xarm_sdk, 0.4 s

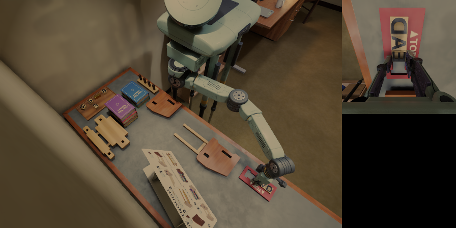R 364 669 36, 0 0 -100, 100 0 0, 33. Base. Camera 805 474 1004, -38 -37 -85, -67 74 -2
arm.set_servo_cartesian([363.7, 669.5, 36.3, -180.0, 0.0, 89.9])
arm.set_gripper_position(235)
base.move(0.0, 0.0, 0.0)

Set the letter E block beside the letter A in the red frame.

arm.set_servo_cartesian([363.7, 669.5, 35.3, -179.9, -0.1, 89.9])
arm.set_gripper_position(328)
base.move(0.0, 0.2, 0.0)
